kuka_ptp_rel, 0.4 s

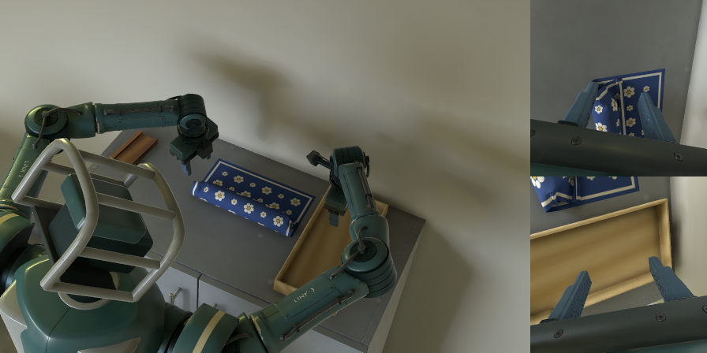R joints 112 37 -119 74 104 -66 -57, 616 -259 110, 28 3 -96, 96 -1 28, 76. L joints 98 20 -96 72 86 -83 -55, 593 101 92, 23 5 -97, 93 -31 20, 52. Torso joints 287. Base. Camera -602 -533 1483, 64 25 -73, 43 -90 7

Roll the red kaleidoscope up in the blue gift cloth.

R: PTP_REL {A1 0.93, A2 1.26, A3 -1.00, A4 1.20, A5 -1.29, A6 1.39, A7 0.48}
L: PTP_REL {A1 2.17, A2 -2.28, A3 -4.35, A4 8.75, A5 -9.90, A6 1.28, A7 1.31}
L: GRIP(63.4)
